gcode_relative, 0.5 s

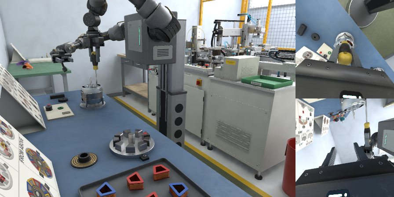R 505 -152 240, -17 98 -6, -98 -17 0, 55. L 362 -29 249, 1 1 -100, -60 80 0, 32. Base. Camera 595 1175 390, -40 -87 -30, -91 42 -1

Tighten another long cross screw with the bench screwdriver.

T2 G91 G1 X0.4 Y0.6 Z-0.2 A-0.1 B0.1 C-43.8 S0.2
